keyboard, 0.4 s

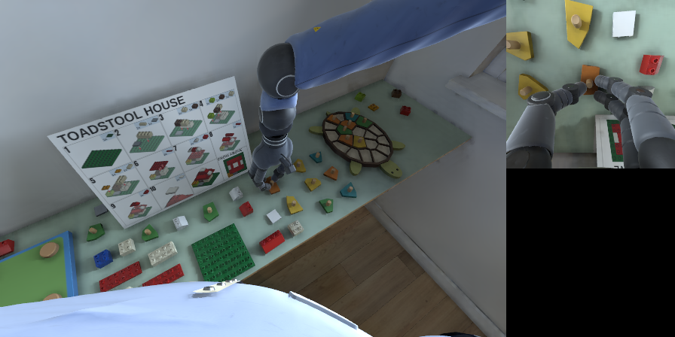R 50 581 368, 0 100 -1, -89 0 -46, 13, tips 0 -18 176, 15 17 178, -15 17 178. Base. Camera 611, 0 82 58, 100 0 0

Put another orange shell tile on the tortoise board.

> d1 r1 w1 x13 thumb 0 -3 2 index 0 2 1 middle 0 3 1
